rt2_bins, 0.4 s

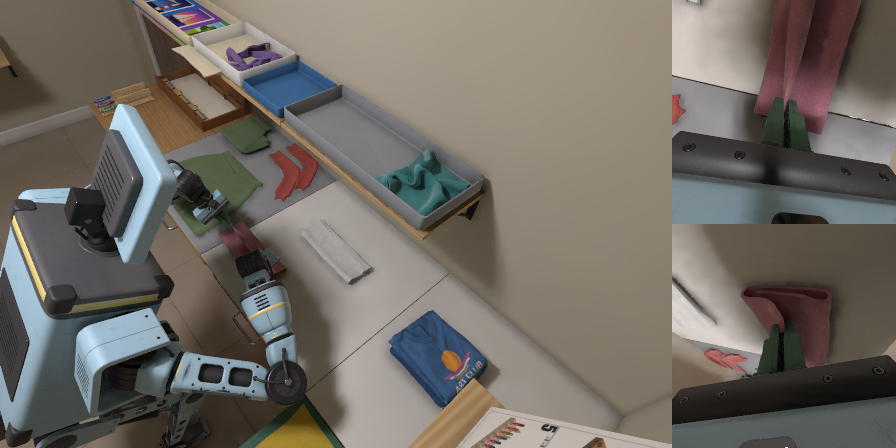R 498 -109 812, 36 40 -84, -92 0 -39, 4. L 502 115 814, 37 -40 -84, -92 0 -40, 4. Base. Camera 194 -767 1831, 44 49 -75, 77 -64 3

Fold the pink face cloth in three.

0 118 128 118 128 115 128 251 119 127 118 127 115 128 253 128 128 128
